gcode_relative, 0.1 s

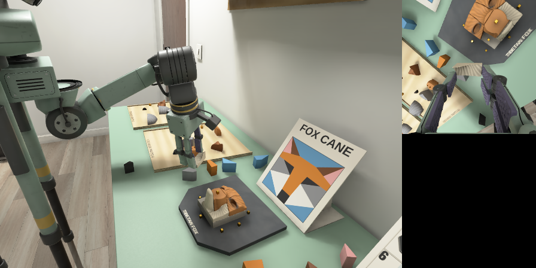R 487 -345 993, 23 11 -97, -87 -41 -25, 45. Base. Camera 216 -781 1311, 50 74 -45, 83 -55 2

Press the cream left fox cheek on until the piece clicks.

G91 G1 X-0.4 Y-11.8 Z-1.5 A0.3 B-0.6 C-7.0 S36.2
